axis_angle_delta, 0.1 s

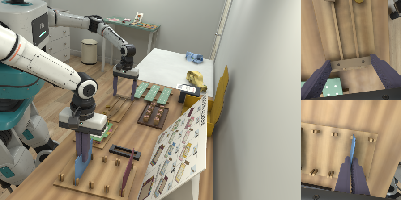R 354 -384 79, 0 0 -100, -96 29 0, 4. L 502 162 24, 0 0 -100, -93 36 0, 92. Base. Camera 426 -960 620, 18 86 -47, 98 -12 14

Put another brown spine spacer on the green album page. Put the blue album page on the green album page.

right position: 0.0 0.0 0.4; gripper: 0.0
left position: 0.0 0.0 0.8; gripper: 8.6
base: 0.0 0.0 0.0
